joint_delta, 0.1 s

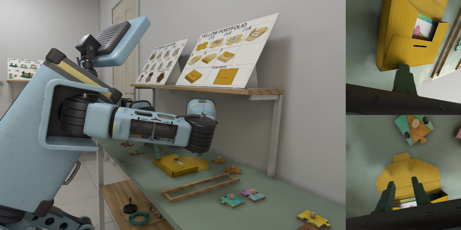R joints 113 29 -74 88 -100 100 -123, 570 -151 48, -1 0 -100, 0 -100 0, 35. L joints 114 16 -89 114 76 -56 99, 392 -113 42, 0 -59 -81, 0 -81 59, 0. Torso joints 305. Base. Camera -9 -869 355, 52 84 -15, 85 -53 3

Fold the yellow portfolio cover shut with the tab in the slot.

R509452491372480475421467 L496497493494495498500501 B500500500
